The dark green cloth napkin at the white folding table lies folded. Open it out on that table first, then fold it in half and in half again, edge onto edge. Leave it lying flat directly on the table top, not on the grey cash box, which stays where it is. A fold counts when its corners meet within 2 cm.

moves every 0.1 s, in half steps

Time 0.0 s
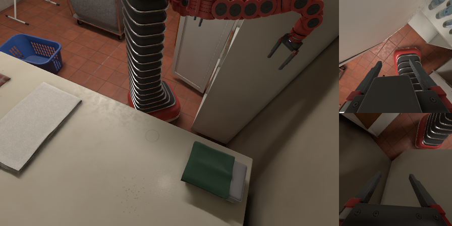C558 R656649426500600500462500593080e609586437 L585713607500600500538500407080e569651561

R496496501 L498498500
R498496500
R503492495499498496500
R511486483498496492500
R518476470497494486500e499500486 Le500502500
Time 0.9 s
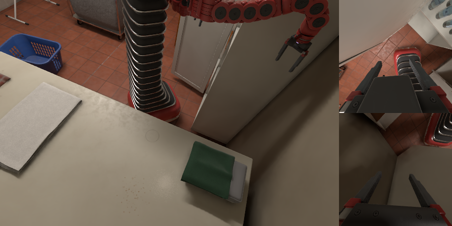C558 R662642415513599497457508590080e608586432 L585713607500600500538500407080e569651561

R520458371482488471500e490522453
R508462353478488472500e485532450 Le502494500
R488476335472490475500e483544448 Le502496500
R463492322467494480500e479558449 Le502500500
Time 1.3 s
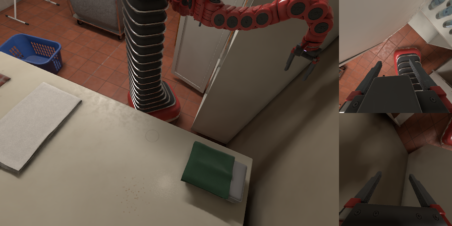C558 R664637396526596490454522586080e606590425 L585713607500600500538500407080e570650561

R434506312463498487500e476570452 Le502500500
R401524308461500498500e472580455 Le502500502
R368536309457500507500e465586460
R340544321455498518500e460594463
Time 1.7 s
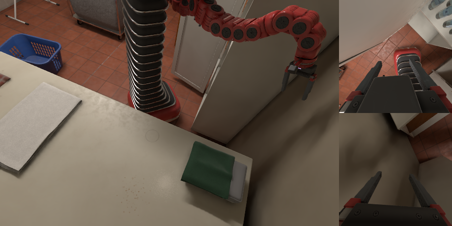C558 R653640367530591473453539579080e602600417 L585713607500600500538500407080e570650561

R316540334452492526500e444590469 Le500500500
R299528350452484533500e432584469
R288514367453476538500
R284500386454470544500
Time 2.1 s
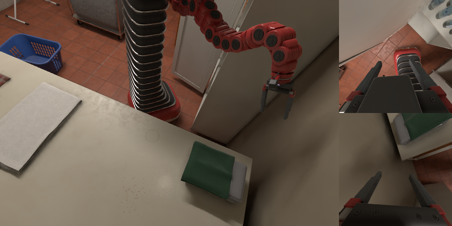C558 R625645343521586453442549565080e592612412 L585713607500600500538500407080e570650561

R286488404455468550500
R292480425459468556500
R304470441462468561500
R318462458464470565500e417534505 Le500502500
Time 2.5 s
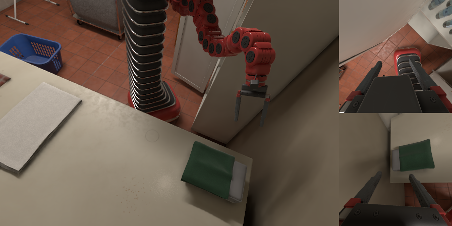C558 R590643329506577436418540540080e577620409 L585713607500600500538500407080e570650561

R337462473470474563500
R359454482474476561500
R382456492479480555500
R401462496486484550500
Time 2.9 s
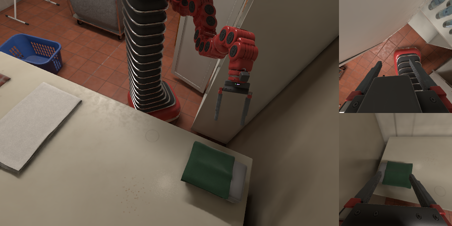C558 R569637326492567426404516525080e566624411 L585713607500600500538500407080e570651561

R422466500488488541500
R445470501492490530500
R464480502494494520500
R480488502
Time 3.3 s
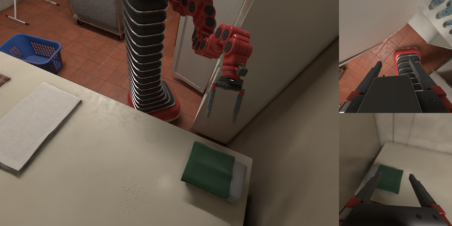C558 R561633326486562423402502519080e561625412 L585713607500600500538500407080e570651561

hold
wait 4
R494496501
R492496502
hold
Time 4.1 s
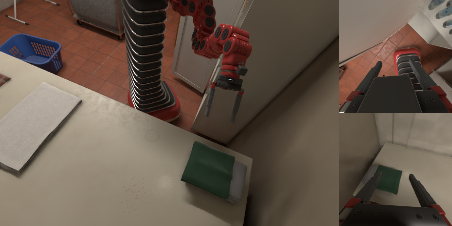C558 R560632326485562423402500519080e561625412 L585713607500600500538500407080e570651561

hold
hold
hold
R496500503 L496502501
R496508503e500508500 L496508503e500510500
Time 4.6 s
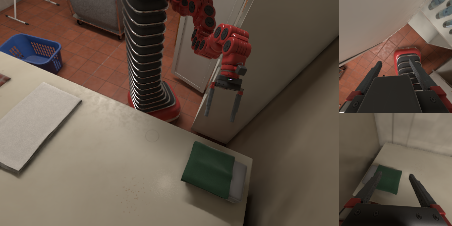C558 R560632326485562423402500519080e560625412 L585713607500600500538500407080e570651561

R496520503e500522500 L498522500e500524500
R496536501e500538500 L498536500e500538500
R496550501e500552500 L498552500e498550498
R496562501e498562502 L498562500e496558499
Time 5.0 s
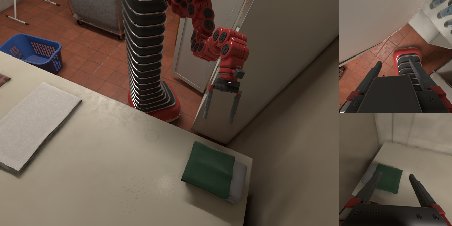C558 R560637326485562423402500519080e560629413 L585718607500600500538500407080e569655561

R496566501e498564502 L498566500e496560499
R498560500e500560502 L498560500e498558500
R498556500e500558500 L498556500e498556500
R498548502e502552500 L496550501e500550500
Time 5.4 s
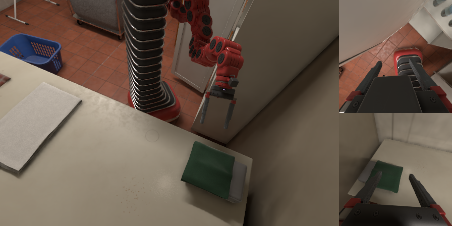C558 R560647326485562423402500519080e560639413 L585728607500600500538500407080e569664561

R496548503e502550500 L496548501e500550500
R496546501e500550500 L496548501e502550500
R496550501e502552500 L498552500e502554500
R498554500e502556500 L498554502e502558500
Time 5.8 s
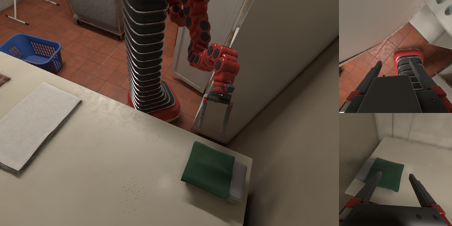C558 R559655326485562423402500519080e560647413 L585735607500600500538500407080e569672561

R498558502e502562500 L498560500e500562500
R498558502e502560500 L498558502e500560500
R498556502e502560500 L498558500e500560500
R496556501e500560500 L498558500e500558500
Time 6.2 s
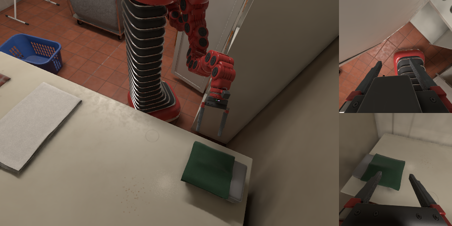C558 R560664326485562423402500519080e560656413 L585744607500600500538500407080e569681561

R496554501e502556500 L498554500e500556500
R496552501e502554500 L498552500e500554500
R496546501e502550500 L498546500e502552500
R498536500e504542497 L498536500e504546499
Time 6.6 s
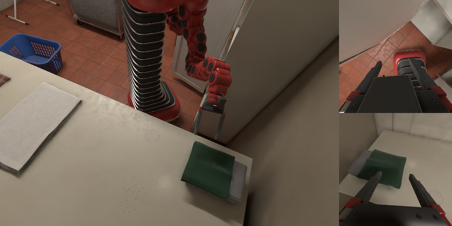C558 R559671326485562423402500519080e560664413 L585752607500600500538500407080e569690561

L498522500e504532499
hold
hold
hold
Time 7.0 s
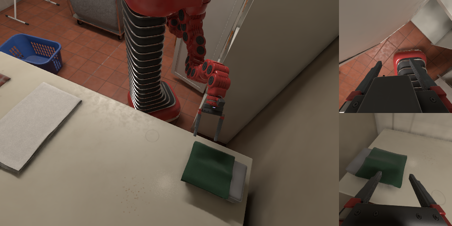C558 R560675326485562423402500519080e560667412 L585755607500600500538500407080e570694561

hold
R496516491500498500460 L498500502
R497532478502494500460
R497552466502492500460
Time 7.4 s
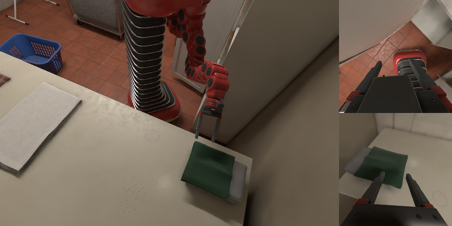C558 R560677325486562423402500518062e560668412 L585756607500600500538500407080e570694561

R498562462504490499462
R498566470504490499500
R498562480504492499500
R498544490
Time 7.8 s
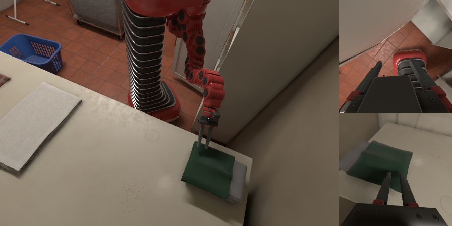C558 R559687320489564424401500514024e559672411 L585756607500600500538500407080e570694562

hold
hold
R498502500500498500500
hold
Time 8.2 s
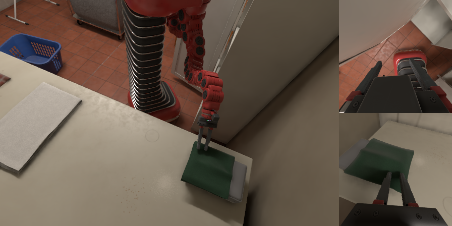C558 R560690319490564424401500512024e558674411 L585756607500600500538500407080e570694562

hold
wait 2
R498500502
R498504502
R498506502
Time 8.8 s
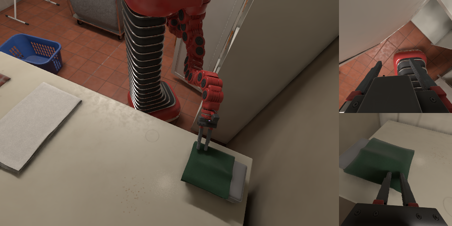C558 R560690319490564424401500512024e558674411 L585756607500600500538500407080e570694562

R496506501
R496506501
R496508501
R498508500
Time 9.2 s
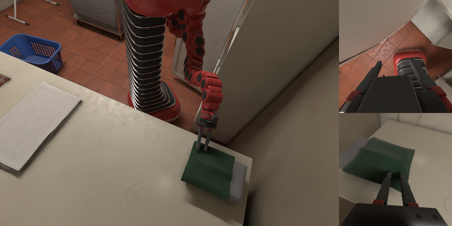C558 R560691319491564424401500512024e558675411 L585756607500600500538500407080e570694562

R498498500
hold
hold
hold
hold
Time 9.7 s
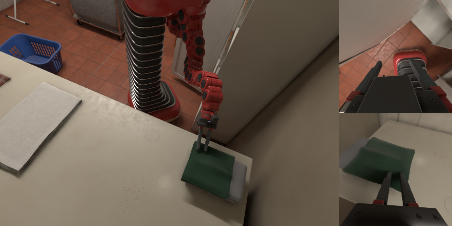C558 R560691319491564424401500512024e558675411 L585756607500600500538500407080e570694561

hold
hold
hold
R496500501
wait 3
R496500501500500500494
hold
hold
R498500500500500500494
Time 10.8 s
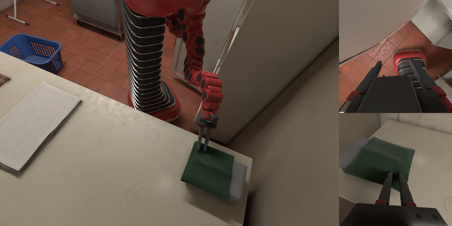C558 R560691319491564424401500512018e558675411 L585756607500600500538500407080e570694561

hold
R498500500500500500496
hold
R496500501502500500497
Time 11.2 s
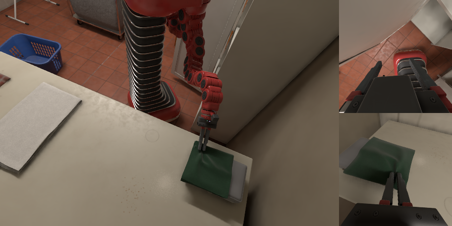C558 R560691319491564424401499512009e558675412 L585756607500600500538500407080e570694561

hold
hold
hold
R496500501500500500497
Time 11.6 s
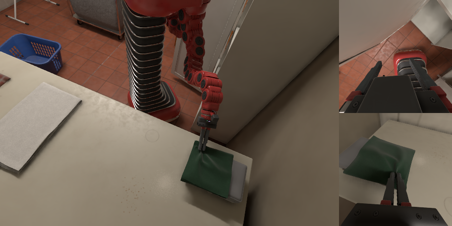C558 R560691319491564424401500512006e558675411 L585756607500600500538500407080e570694561

hold
hold
hold
hold
R482482510496506499500
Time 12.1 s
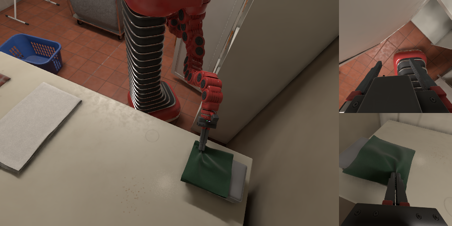C558 R560691319491564424401500512002e558675411 L585756607500600500538500407080e570694561

R463466518492512500500
R440456527488516501500
R427458532488518501500
R417470534490518500500
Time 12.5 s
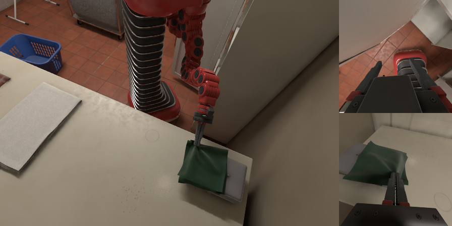C558 R551686323485560421402500519002e553676414 L585756607500600500538500407080e570694561

R415480534492518502500
R411492533496518501500
R408494531498516500500
R410496527498514500500
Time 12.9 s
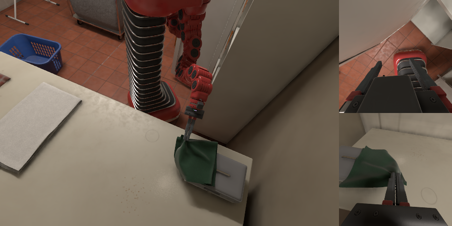C558 R540685328478557421404500527002e545678417 L585756607500600500538500407080e570694561

R415500524500512500500
R438502517500510500500
hold
hold
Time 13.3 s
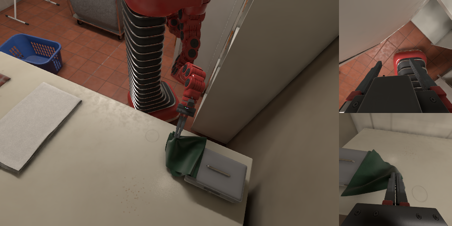C558 R530685330473557422405500533002e539678419 L585756607500600500538500407080e570694561

hold
hold
hold
hold
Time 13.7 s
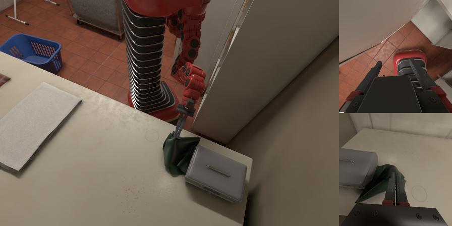C558 R530685331473557423406500533002e538678419 L585756607500600500538500407080e570694561

hold
hold
hold
hold
R471502508502504500500
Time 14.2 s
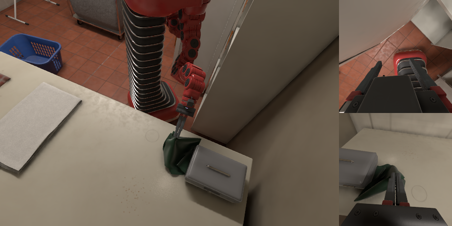C558 R530685331473557423406500533002e538678419 L585756607500600500538500407080e570694561

R446506513502508500500
R420510519502512500500
R410512521502514500500e457510509
R406516520504514499500
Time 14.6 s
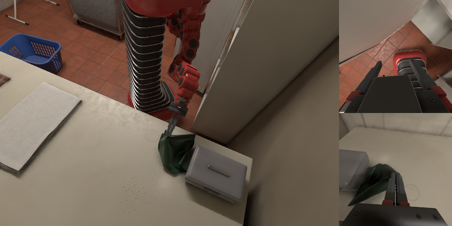C558 R519687333469558425408500538002e533679420 L585756607500600500538500407080e570694561

R408520519504514497500
R408526519504514497500
R408530517504514497500
R410532517504514497500
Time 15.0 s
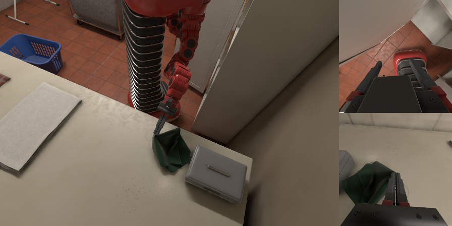C558 R505691336464560429411500545002e526681422 L585756607500600500538500407080e570694561

R409532515504514499500
R409532513504514499500
R409532513504514499500
R410532511504512497500
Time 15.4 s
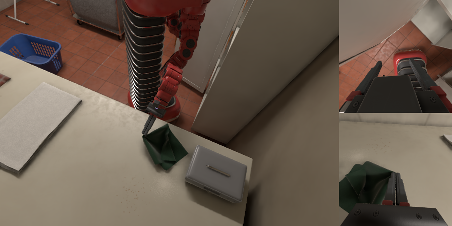C558 R491696337460562433414500551002e520682424 L585756607500600500538500407080e570694561

R412532510504512497500
R414532508504512497500
R418530507502512498500
R440520506502508500500
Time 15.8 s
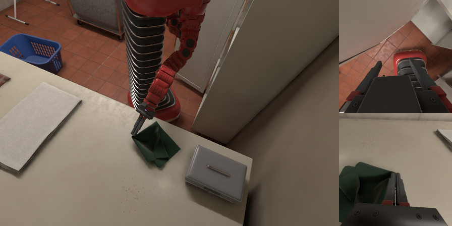C558 R479701338457564437417500556002e515682424 L585756607500600500538500407080e570694561

hold
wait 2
R498500500
hold
hold
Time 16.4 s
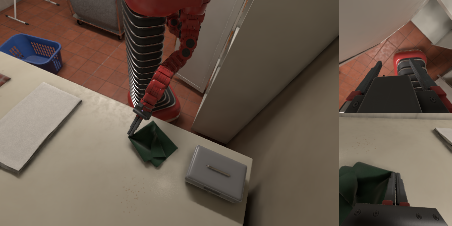C558 R476703339456564437418500557002e514682424 L585756607500600500538500407080e570694561

hold
R500498502
hold
R500498502
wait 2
R480492484500506498500
R462484467500510498500
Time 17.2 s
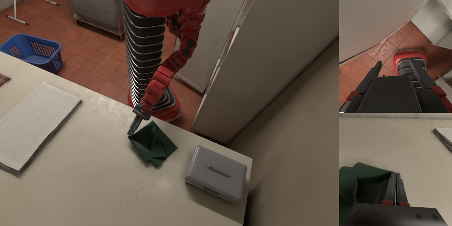C558 R476703338456564438418500558002e514682424 L585756607500600500538500407080e570694561

R447480452498514498500
R442480447498514500500e527446435
R445482442493508506500
R446484438490502510500
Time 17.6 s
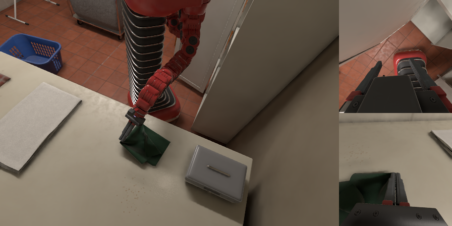C558 R466700329452564440422501563002e518674414 L585756607500600500538500407080e570694561

R447486431482496514500
R453496432482494514500
R470516453491496508500
R494542479504498497500
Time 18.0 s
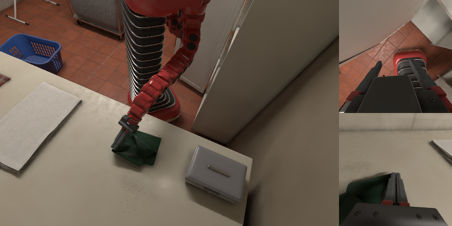C558 R460701319450557435421500561002e518668408 L584756607500600500538500407080e570694562

R515556505512500491500e500508490
R525562523516500488500e496532503
R523544522512500491500e497532507
Re497522505
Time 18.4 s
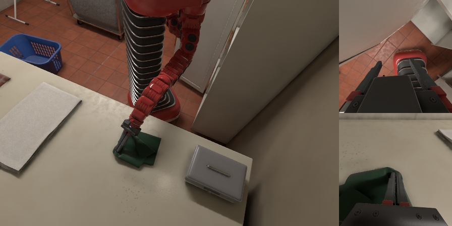C558 R463709321453563439421500561002e518671407 L585756607500600500538500407080e570694561

R504510507
hold
hold
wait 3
R498498502500502498526
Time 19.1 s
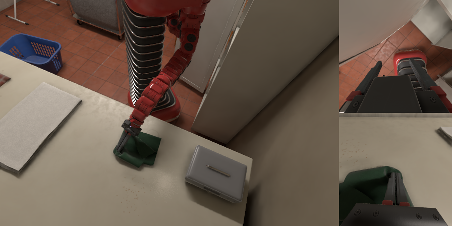C558 R464710322453565440421500561002e518672407 L585756607500600500538500407080e570693561

hold
hold
R498498500500500500500
R500498500
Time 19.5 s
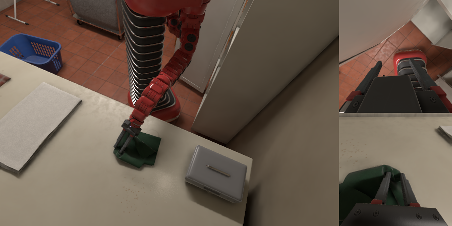C558 R464710322453565440421500562028e518672407 L585756607500600500538500407080e570693561

hold
hold
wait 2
R503474505498500502520
R510448510496500503500
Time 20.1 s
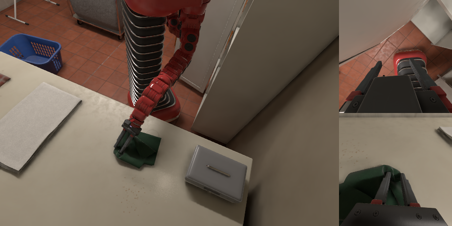C558 R464710322453565440421500562028e518672407 L584756607500600500538500407080e570693561

R530424518495498505500
R554416523493496506500
R580420532493494506500
R595422535493492506500
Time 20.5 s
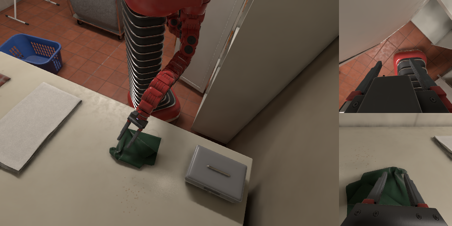C558 R471698325452561437420500560048e520674411 L584756607500600500538500407080e570693561

R602432536493492506500
R601436532495492503500
R590446530496492503500
R575454525496494503500
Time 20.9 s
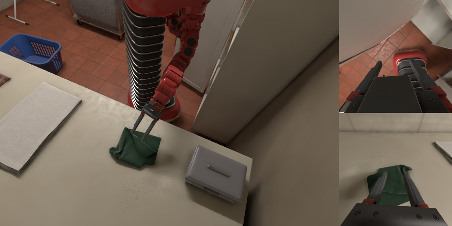C558 R488687331454557432417500556048e524677416 L585756607500600500538500407080e569693561

R551466518
R527482511500498500500
hold
hold
